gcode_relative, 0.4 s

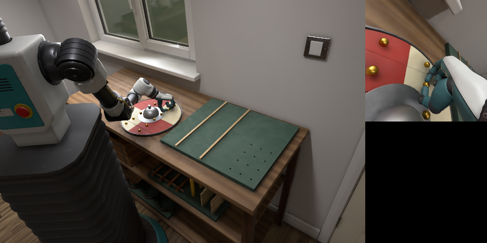R 500 -350 11, -19 -15 -97, 49 -87 4, 3, tips 18 32 106, 19 57 107, 7 44 66, -10 42 59, -22 41 53. Base. Camera -666 -513 814, 79 7 -60, 0 -99 -11

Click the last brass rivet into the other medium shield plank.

G91 G1 X1.2 Y-0.5 Z6.1 A0.0 B0.0 C0.0 S0.0
M100 (thumb) -0.8 3.6 -1.4
M100 (index) 0.2 -3.0 -1.4
M100 (middle) 0.0 1.1 -2.6
M100 (ring) -0.9 0.7 -2.0
M100 (little) -0.4 1.0 -1.4
